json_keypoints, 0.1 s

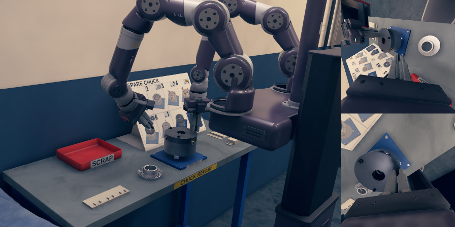R 355 -35 126, 0 0 -100, -45 -89 0, 9. L 374 208 190, 2 -71 -71, -2 71 -71, 4. Base. Camera -486 1050 616, 64 -71 -30, -73 -68 7
{"right": {"points": [355.0, -35.1, 246.3, 361.1, -22.7, 126.3, 348.1, -48.3, 126.4]}, "left": {"points": [371.9, 293.0, 275.4, 374.2, 216.9, 181.9, 374.7, 199.7, 199.0]}, "base": [0.0, 0.0, 0.000]}

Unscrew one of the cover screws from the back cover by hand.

{"right": {"points": [354.8, -34.8, 246.6, 354.3, -25.3, 126.6, 354.7, -45.7, 126.7]}, "left": {"points": [371.8, 292.8, 275.8, 374.1, 215.1, 183.8, 374.5, 201.0, 197.9]}}
